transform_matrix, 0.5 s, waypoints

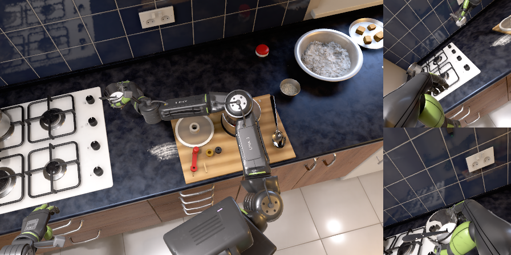R 709 -152 235, 67 54 -52, 63 -78 0, 69, tips 15 8 125, 20 97 127, 4 88 126, -13 87 122, -27 90 108. L 457 287 239, 0 -4 -100, -86 50 -3, 73, tips 15 -3 125, 21 -91 125, 4 -91 125, -13 -91 122, -28 -93 108. Base. Camera 0 63 1263, 35 -28 -89, -69 -72 -4
right matrix: 0.399 0.629 0.667 0.709 0.327 -0.777 0.537 -0.152 0.857 0.004 -0.515 0.235; gripper: 0.069; thumb: 0.015 0.008 0.125; index: 0.020 0.097 0.127; middle: 0.004 0.088 0.126; ring: -0.013 0.087 0.122; little: -0.027 0.090 0.108
left matrix: -0.505 -0.863 0.005 0.457 -0.862 0.505 -0.044 0.287 0.035 -0.026 -0.999 0.239; gripper: 0.073; thumb: 0.015 -0.003 0.125; index: 0.021 -0.091 0.125; middle: 0.004 -0.091 0.125; ring: -0.013 -0.091 0.122; little: -0.028 -0.093 0.108
base: 0.000 0.000 0.000

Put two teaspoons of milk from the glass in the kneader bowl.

right matrix: 0.438 0.515 0.737 0.796 0.270 -0.857 0.438 -0.224 0.858 0.008 -0.514 0.114; gripper: 0.054; thumb: 0.017 0.034 0.122; index: 0.020 0.091 0.128; middle: 0.004 0.073 0.123; ring: -0.013 0.086 0.122; little: -0.027 0.091 0.108
left matrix: -0.505 -0.863 0.004 0.457 -0.862 0.505 -0.043 0.287 0.035 -0.026 -0.999 0.238; middle: 0.004 -0.090 0.125
